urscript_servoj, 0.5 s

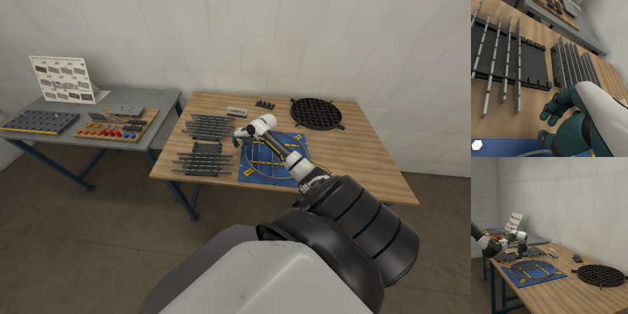R joints 7 41 93 55 -62 -20, 477 -415 71, 3 3 -100, 94 34 4, 12, tips 15 34 124, 24 61 126, 7 60 125, -10 40 66, -21 39 59. Torso joints 453. Base. Head -38 52. Camera 50 -52 698, 48 -38 -79, -62 -79 0
servoj([0.1228, 0.7132, 1.6262, 0.9539, -1.0884, -0.3507])
rq_move(224)
set_thumb([0.015, 0.034, 0.124])
set_index([0.024, 0.061, 0.126])
set_middle([0.007, 0.060, 0.125])
set_ring([-0.010, 0.040, 0.066])
set_little([-0.021, 0.039, 0.059])
set_torso([0.453])
set_base([0.000, 0.000, 0.0000])
set_head([-0.6640, 0.9079])

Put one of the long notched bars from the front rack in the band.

servoj([0.2124, 0.3754, 1.6625, 0.3431, -1.1955, 0.0780])
rq_move(223)
set_index([0.024, 0.060, 0.126])
set_base([0.000, 0.000, 0.0002])
